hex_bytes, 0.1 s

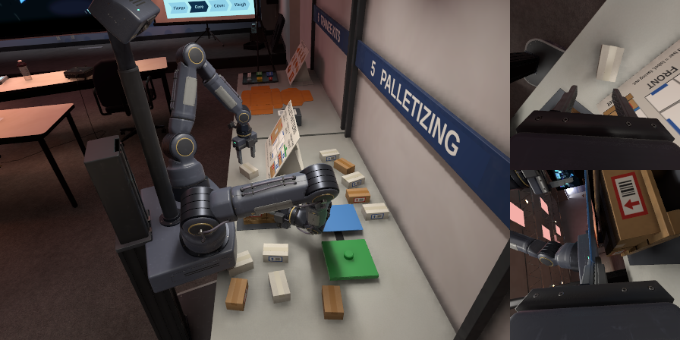R -30 818 931, -86 7 51, 0 99 -13, 1. L -95 789 1250, 0 100 -1, 76 1 65, 66. Base. Camera 919, -4 57 82, 100 7 0

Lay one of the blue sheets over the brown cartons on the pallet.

801815806800800800FFF80080080080080080066E800800800
